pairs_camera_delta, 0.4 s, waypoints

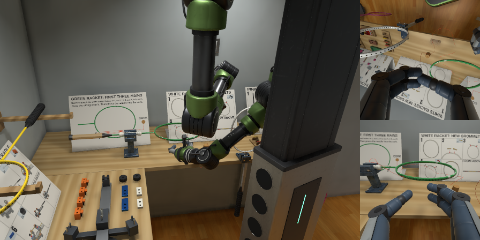R -2 123 1291, -19 -19 96, 97 -16 17, 29, tips 0 -24 145, 12 22 146, -12 22 146. L 158 -32 1272, 16 63 76, -95 30 -5, 0, tips 0 5 128, 12 -5 130, -12 -4 130. Base. Camera 1561, 3 -91 -42

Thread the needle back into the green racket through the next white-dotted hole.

R: position x=+0 y=+0 z=+0 grip=-1 thumb thumb_x=+0 thumb_y=+0 thumb_z=+0 index index_x=+0 index_y=+0 index_z=+0 middle middle_x=+0 middle_y=+0 middle_z=+0 | L: position x=+0 y=+0 z=+0 thumb thumb_x=+0 thumb_y=-2 thumb_z=-1 index index_x=+0 index_y=+2 index_z=-2 middle middle_x=+0 middle_y=+2 middle_z=-1 | base forward=+0 left=+0 turn_left=+0.0
